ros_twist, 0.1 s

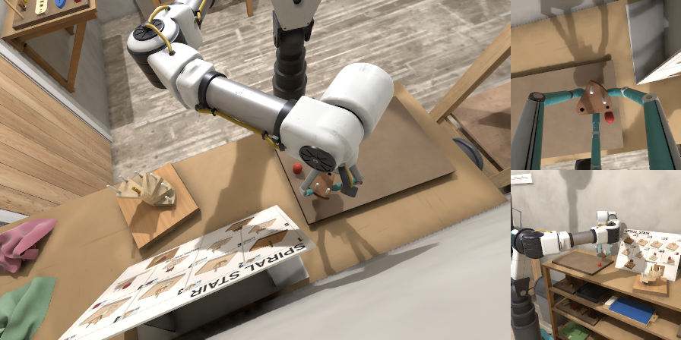R 637 -82 80, 0 0 -100, -52 -85 0, 50, tips 0 -32 198, 27 16 199, -27 16 199. Base. Camera 828 -222 621, -44 -2 -90, 16 98 -10

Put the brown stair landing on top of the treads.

twist: {linear: {x: -0.035, y: -0.209, z: 0.085}, angular: {x: 0.00, y: 0.00, z: -0.20}}
gripper: {position: 0.035}
thumb: {thumb_x: 0.000, thumb_y: 0.000, thumb_z: 0.000}
index: {index_x: 0.000, index_y: 0.000, index_z: 0.000}
middle: {middle_x: 0.000, middle_y: 0.000, middle_z: 0.000}
cmd_vel: {linear: {x: 0.000, y: 0.000}, angular: {z: 0.00}}
